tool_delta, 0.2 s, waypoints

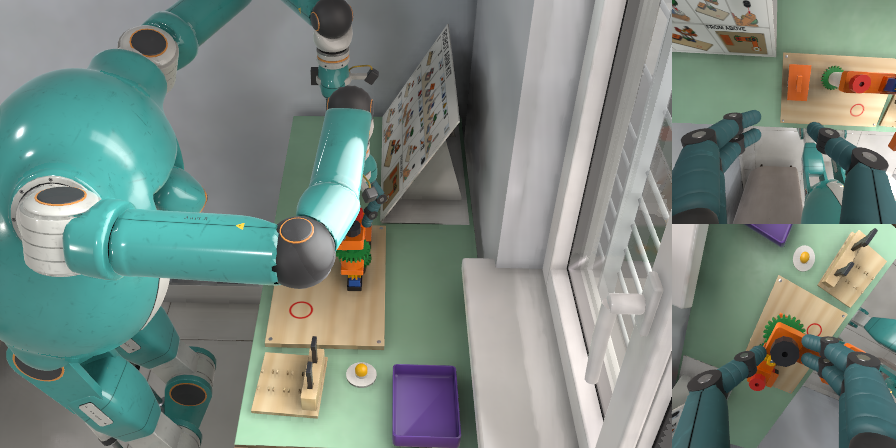R 5 886 1045, 0 100 0, -89 0 -45, 38, tips 0 -28 145, 12 27 146, -12 27 146. L -24 853 1293, 0 100 0, -6 0 -100, 50, tips 0 34 145, 12 -33 146, -12 -33 146. Base. Camera 1114, -2 65 76, 100 3 0

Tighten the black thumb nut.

R499500500500500446501t500499500i500500500m500500500 L500500500500500500501t500501500m500500500
